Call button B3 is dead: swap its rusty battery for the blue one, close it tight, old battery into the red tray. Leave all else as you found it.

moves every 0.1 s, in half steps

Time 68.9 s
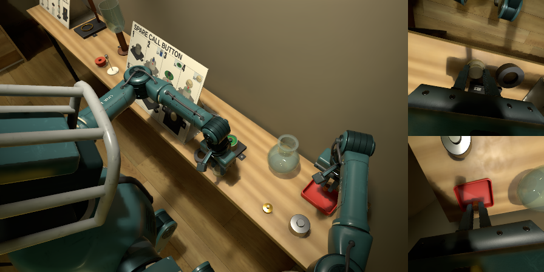C554 R573689333499600500431499572013e543637265 L493702359499600500431500573031e435642406

hold
L500496500
L500478500
L502456501500500500492
L505428508
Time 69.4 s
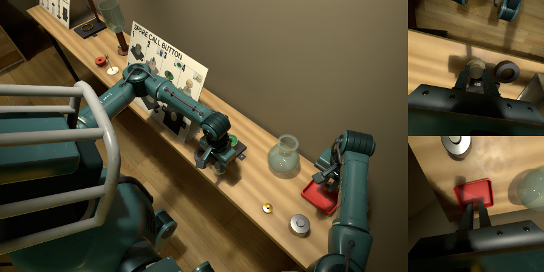C554 R573689333499600500431499572013e543637265 L494695359500600500431500573030e435640406

L513414522e496454502
L526432553e493460503
L537464581500500500500e490480505
L541490595e492496505
L539500587
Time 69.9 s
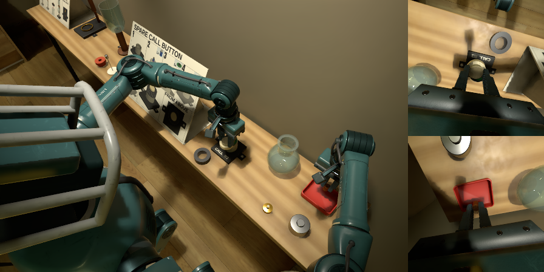C554 R573689333499600500431499572013e543637265 L502683376499600499431500573030e433632407

L528516559
L513526529
L504520509
L501508503
hold
hold
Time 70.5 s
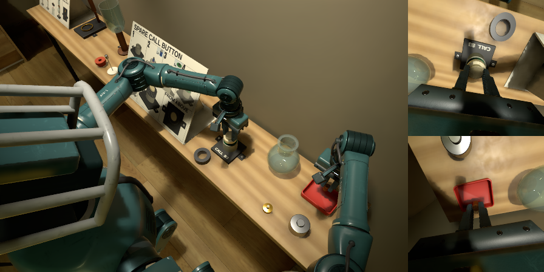C554 R573689333499600500431499572013e543637265 L504687382500600500431500573030e433635407

L502504501
L504506505
L504510505
L502510501
L501512498
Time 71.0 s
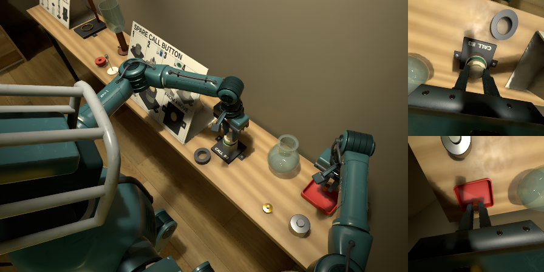C554 R573689333499600500431499572013e543637265 L505689383500600500431500573030e433636407

L500510500
L500510500
hold
hold
L500502500
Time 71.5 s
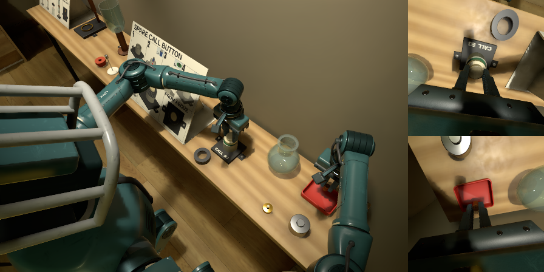C554 R573689333499600500431499572013e543637265 L505689383500600500431500573030e434636407

L500496500
L498496496
L494496494
L496502495
L498508499
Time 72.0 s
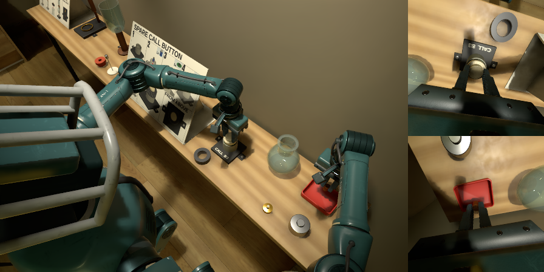C554 R573689333499600500431499572013e543637265 L504689382500600500431500573030e433636407

L500512500
L500510500
hold
hold
L499504497500500500515
